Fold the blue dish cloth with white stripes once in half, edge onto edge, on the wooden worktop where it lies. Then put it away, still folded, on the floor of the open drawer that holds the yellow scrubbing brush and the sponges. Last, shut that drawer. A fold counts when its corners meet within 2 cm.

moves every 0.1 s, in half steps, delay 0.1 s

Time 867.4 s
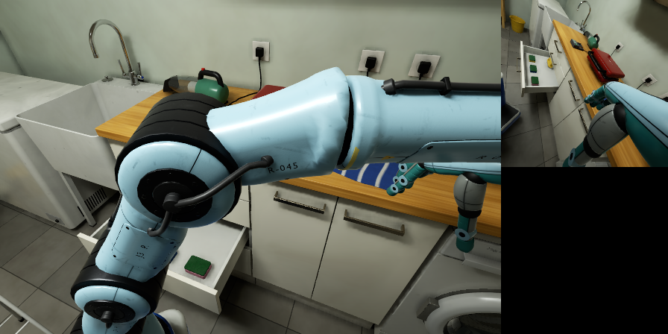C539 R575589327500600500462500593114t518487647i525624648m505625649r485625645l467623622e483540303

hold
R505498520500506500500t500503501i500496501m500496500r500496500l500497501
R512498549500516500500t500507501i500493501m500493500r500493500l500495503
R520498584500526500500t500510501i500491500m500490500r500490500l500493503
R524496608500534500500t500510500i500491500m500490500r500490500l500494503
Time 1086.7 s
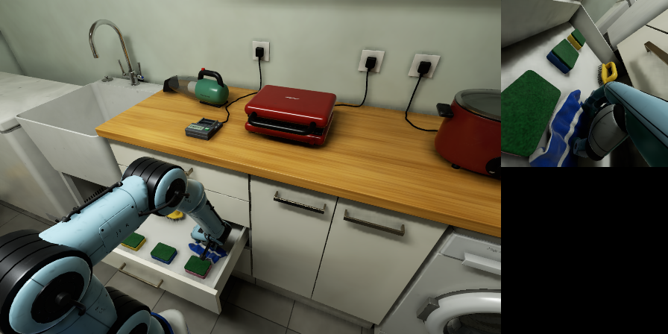C539 R446746425512596525416497554047t518527647i525593649m505591648r485592645l467594630e447594354

Rt501503500i500495500m500495500r500494500l500494500
Rt500498501m500495500r500493500l500493500
Rr500495500l500495500
Rt500497501i500498500m500498500r500496500l500496500
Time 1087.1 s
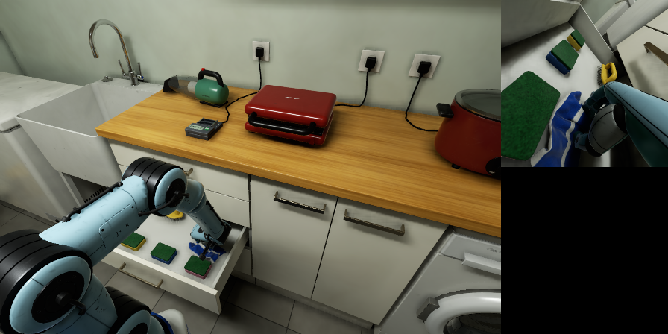C539 R446746425512596525416496554039t518530647i525589649m505585648r485584645l467587630e447594354

hold
Rt500496501m500499500r500498500l500498500
R502506499501500502500
Rm500499501r500499500l500499500
Rr500499500l500499500
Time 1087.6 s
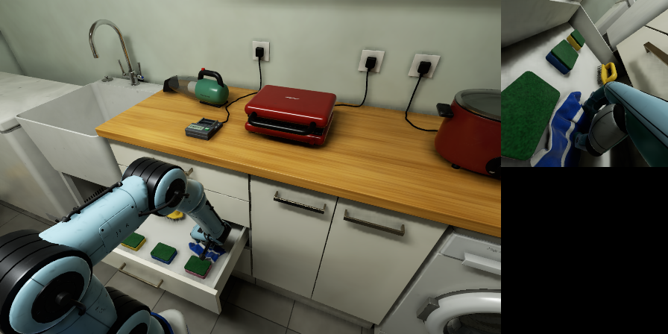C539 R446746425512596526416496554038t518530647i525588649m505584649r485581645l467584630e447594354

R499506498m500499500
Ri500499500m500499500r500499500l500499500
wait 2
Rt500495501i500501500m500501500r500501500l500501500
Rt500489501i500506500m500508500r499509501l500508501
Rt500483501i500511500m500515500r500514501l501514500
Rt500482501i500511500m500516500r500514500l501517499
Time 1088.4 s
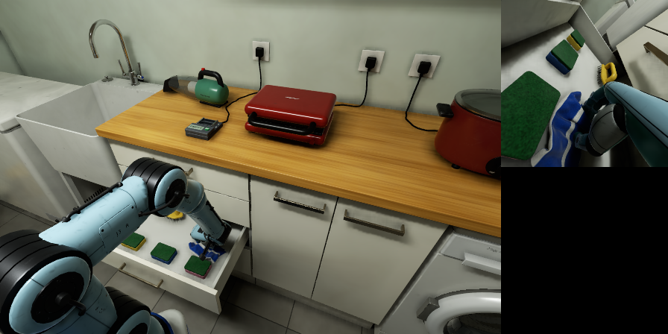C539 R446746425512596526416496554045t517527647i525591649m505588649r485586645l467588631e447594353

Rt501483501r500512499
Rt503486500l500507499
Rt504488500r500504500
Rt504491500l500501500
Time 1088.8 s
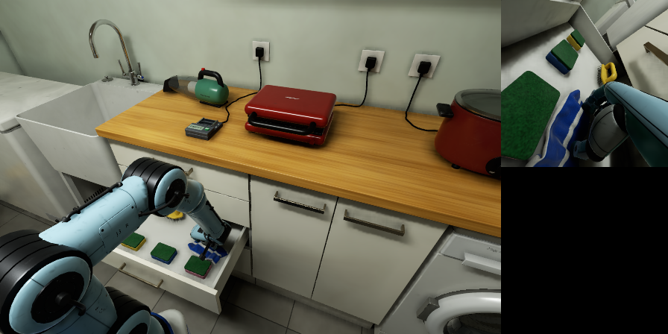C539 R446746426512596526416496554071t516511648i525600649m505601649r485600645l467603630e447594353

Rt504493500
Rt504495500
Rt505496500
Rt505498500
hold
Rt505499501
Rt505500501
Rt506500501
Rt506501500
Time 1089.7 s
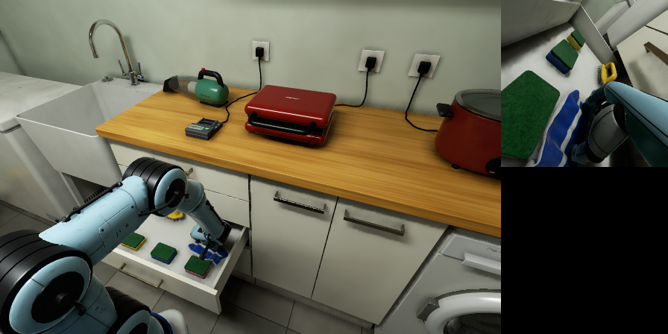C539 R446746426512596525416496554075t517508648i525600649m505601649r485601645l467604630e447594353

hold
Rt506502500
hold
Rt506503501
hold
Rt506504501
R496506497498500501500
R496506497497500499500t507504500
R497508499t507504500
R497506499500502500500t506505500
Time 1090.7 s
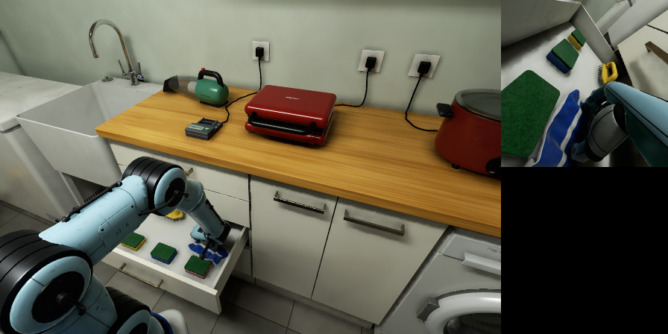C539 R446746426514596524416498554073t518509648i525600649m505601649r485601645l467604630e446594354

Rt501504500i500497500m500498500r500497500l500497500
Rt499507500i500495500m500497500r500494500l500494500
Rt499505500r500493500l500494500
Rr500495500l500495500
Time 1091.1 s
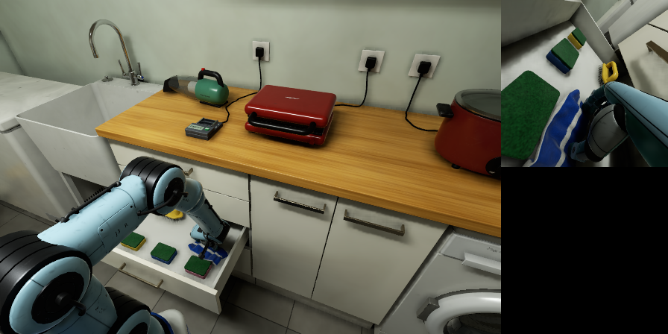C539 R446746426514596524416498554069t518512648i524599649m505599649r485597645l468599630e446594354

Rm500499500r500496500l500497500
Rt501502500l500498500
R499506498t501500500i501499501m500501500r500501500l500501500
Rt501495500i501504501m500506500r500508500l500508500
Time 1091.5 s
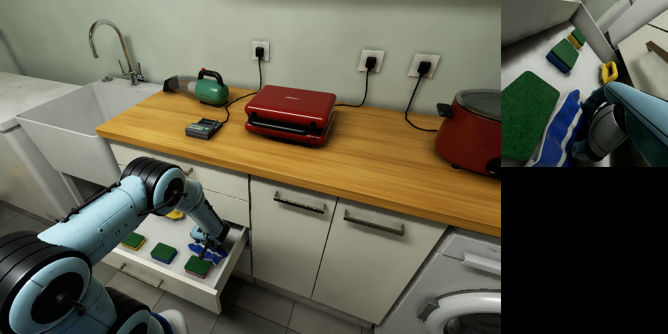C539 R446746426514596525416498554067t517512648i524598649m505598649r485592645l467595630e446594353

Rt500490500i501511500m500511500r500516500l500512500
Rt500489500i500513500m500511500r500516500l500512499
Rt501491500i501513500
Rt501493500i500508500l500505498
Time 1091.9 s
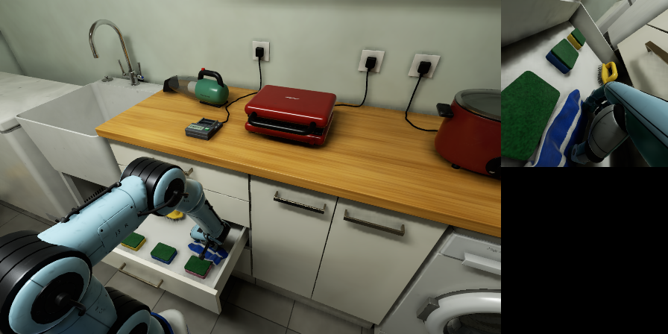C539 R446747426513596525416498554086t517504648i524607650m505609649r485609645l467609629e446594353

Rt502493499i501508499
R499506498
Rt502493499i501508498
Rt502493499
Rt502492500i501509499
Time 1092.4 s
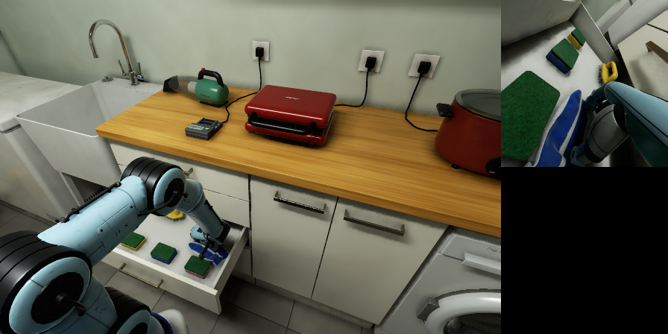C539 R446747426514596525416498554089t517503648i525609649m505610649r485611645l467611628e446594353

Rt502492499
hold
Rt502498500i500499500r500499500l500501500
Rt501508502i500493501m500498500r500496500l500498501
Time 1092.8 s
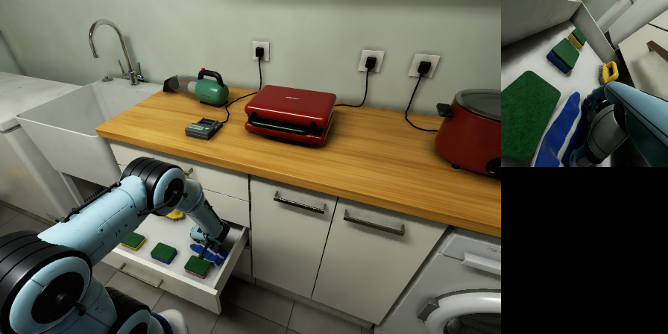C539 R446747426514596524416498554100t517496647i525617648m505610649r485611645l467612628e446594354

Rt501515502i500490502m500497500r500495500l500497501
Rt501518502i500489502m500496500r500497500
Rt502514501
Rt502507500i500494500m500498500r500498500l500499501
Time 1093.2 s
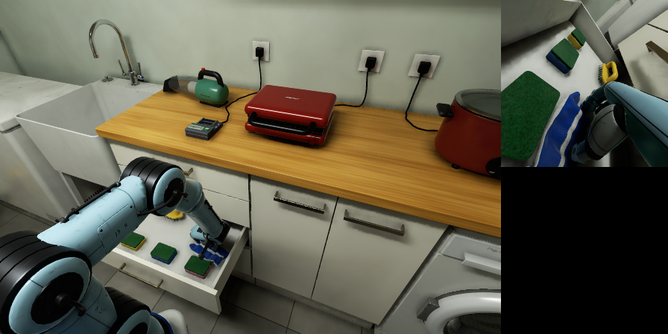C539 R446746426514596525416498554080t516510649i525609650m505607649r485607645l467609629e446594353

Rt502502500l500498501
Rt502499500i500498500r500497500l500497501
R499504498t502501500i500497500m500498500r500497500l500497500
R498492496t502507500i500494500m500496500e503488505
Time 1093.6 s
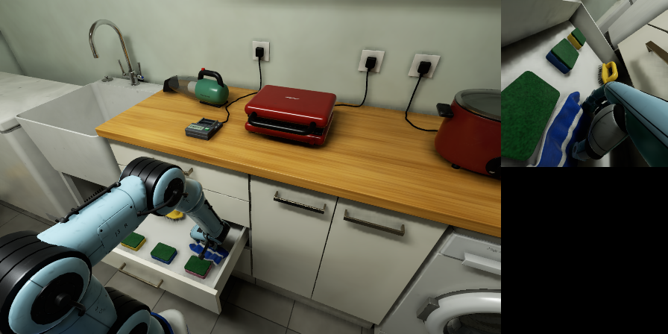C539 R446746426514596525416498554077t516511649i525606650m505605649r485603645l467605630e446594353

R499480494t502510499i500492500m500496500r500498500e504476505
R506470488496498502500t502511499i500493500m500495500r500497500l500498500e508466503
R514466482493496503500t501511498i500491499m500492499r500494500l500494500
R522472476489496505500t501511498i500490499m500490499r500491500l500491500
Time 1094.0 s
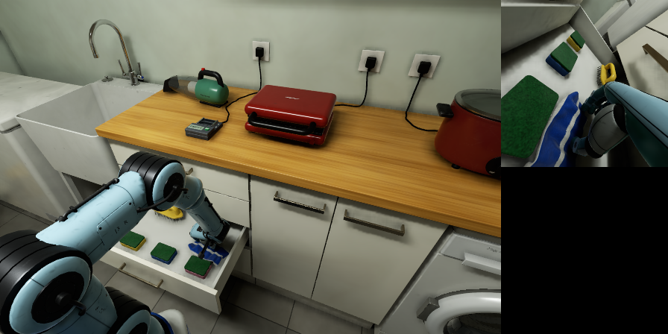C539 R447742424513596523416498554056t518523648i525596650m505598649r485599645l468601630e447589354

R522480476489496505500t499497500i501500500m500499500r500499500l500498500
Rt499497501i500501500m500499501r500498500l500498500
Rt499498501i500498500m500497500r500496500l500496500
Ri500495500m500495500l500495500
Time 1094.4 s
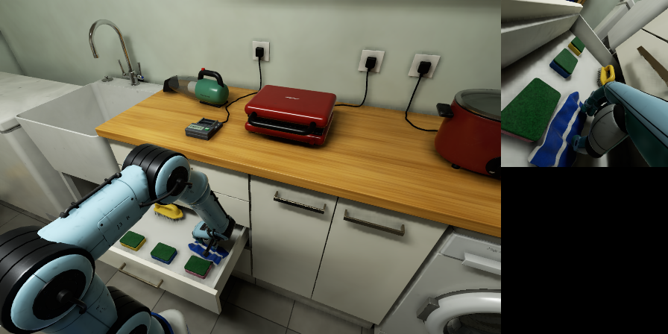C539 R449740421510598519415499552051t518524648i525592649m505593649r485594645l467595630e450586354

Ri500495500m500495500r500495500l500495500
Ri500496500m500495500r500495500l500496500
R505498496498500501500t500503500i500498500m500499500
R515492484495498503500t501510498i500496499m500499499
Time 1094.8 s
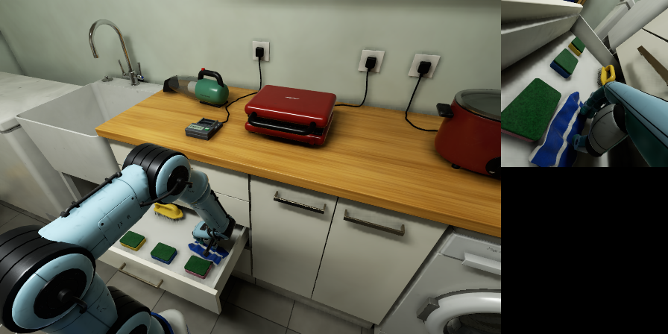C539 R449740420510598519415499552043t518526648i525587649m505588649r485587645l467590630e450586354

R527488474489496505500t500499500i501500500m499500500
R534484469487494506500i500500501m500498500
R529488473487494506500i500501501
R518492483491496504500t500498500
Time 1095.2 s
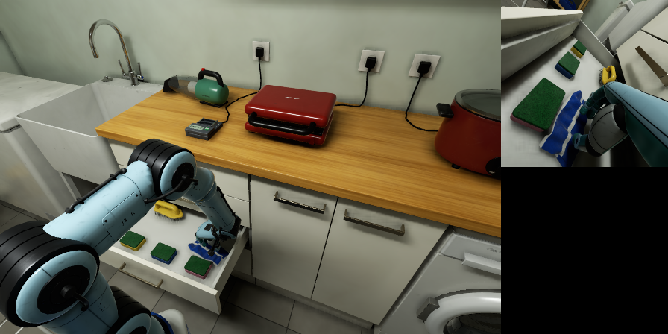C539 R454738415507599513413499550043t518526648i525586650m505586649r485587645l467589630e454583355

hold
R504498498
hold
hold
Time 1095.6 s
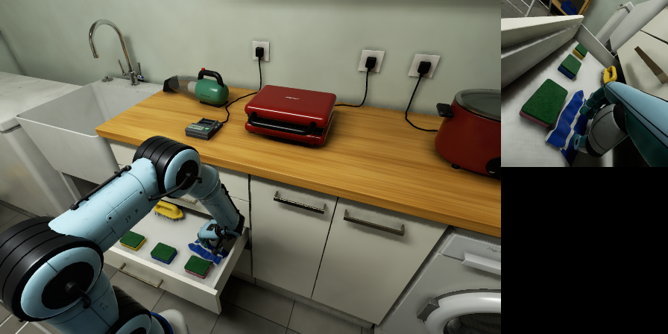C539 R455737414506599511413499549043t518525648i525586650m505586649r485587645l467589630e455583356

R504512505495502503500
R507526510489502505500
R510536511487502506500
R509536509489502505500
R505534506493502503500
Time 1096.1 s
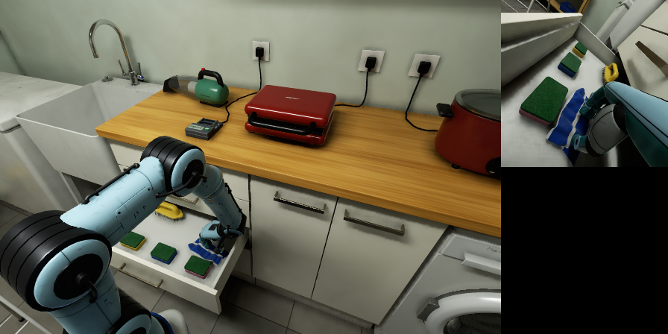C539 R456742416503600505413500550043t518525648i525586650m505586649r485587645l467589630e459587361

R503530505
R501520502
hold
hold
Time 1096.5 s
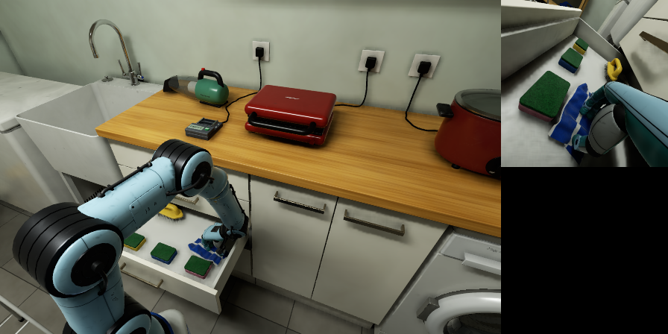C539 R457746416502600503414500551043t518525648i525586650m505586649r485587645l467589630e460590364

hold
R500502500t500503500i500495499m500497500r500496500l500496500
Rt500505500i500493499m500496500r500494500l500495500
R500504500i500494500m500496500r500494500l500495500
R500504500t500504500i500496500m500496500r500494500l500495500
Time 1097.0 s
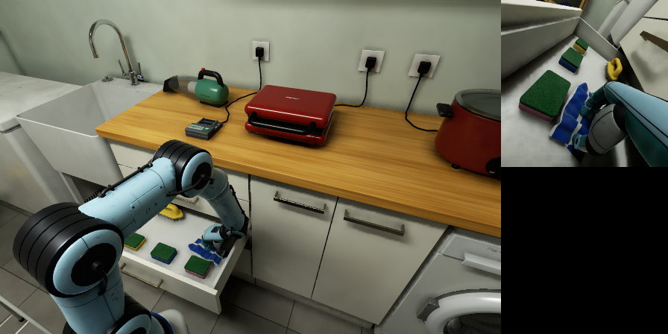C539 R457746416502600503414500551035t518528648i525581649m505583649r485582645l467585630e460590364

Rt500503500i500496500m500496500r500494500l500495500
Rt500504500i500495500m500496500r500494500l500495500
Rt500504500m500496500r500494500l500495500
Rt500504500i500496500m500496500r500494500l500495500
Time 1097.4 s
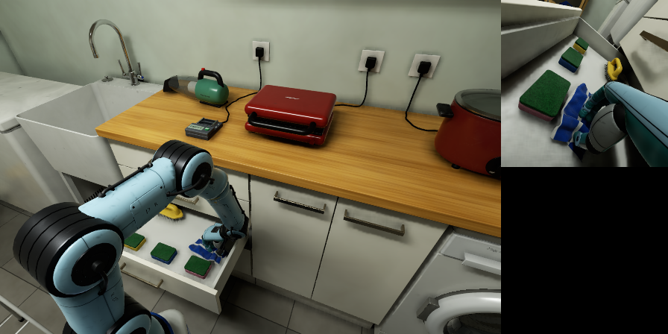C539 R457746416502600503414500551027t518532648i525576649m505578649r485574645l467579630e460591364

Rt500504500i500495500m500496500r500494500l500495500
R500506500t500504500m500496500r500494500l500495500
Rt500505500i500495500m500496500r500494500l500495500
Rt500505500i500495500m500496500r500494499l500495500
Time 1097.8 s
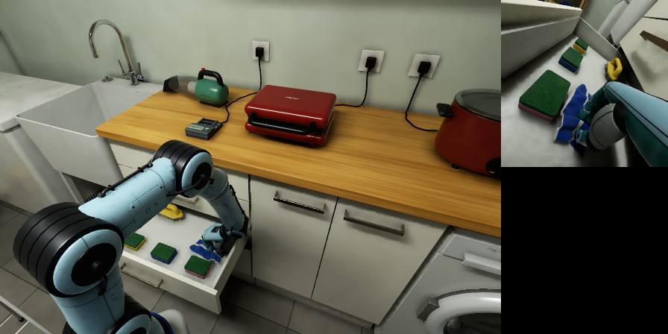C539 R457746416502600503414500551017t518537648i525571649m505572649r485567645l467572630e460591364

R499504498t500505500i500495500m500496500r500494499l500495500
Rt500505500i500495500m500496500r500495500l500495500
Rt501505500i500495500m500496500r500496500l500495500
Rt501505500i500495500m500496500r500497500l501495500
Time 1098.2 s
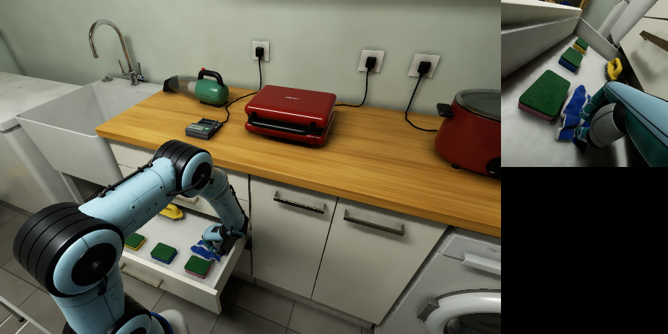C539 R457746416502600503414500551006t517542648i525565649m505567649r485560645l467566630e460590364

R499506498t500506500i500494500m500496500l501495500
Rt500506500i500494499m500496500
Ri500498499m500495500
R499506498t500502499m500495500
